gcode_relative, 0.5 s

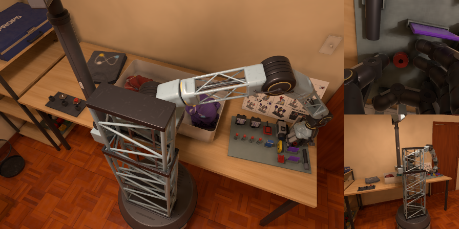R 385 -750 34, 0 0 -100, -25 97 0, 40, tips 0 -33 176, 30 30 178, 0 30 178, -30 -25 119. Base. Camera -507 -310 1181, 57 22 -79, 36 -93 0

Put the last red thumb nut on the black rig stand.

G91 G1 X-0.3 Y0.0 Z-2.7 A0.0 B0.0 C0.0 S37.9
M100 (thumb) 0.0 1.9 0.4
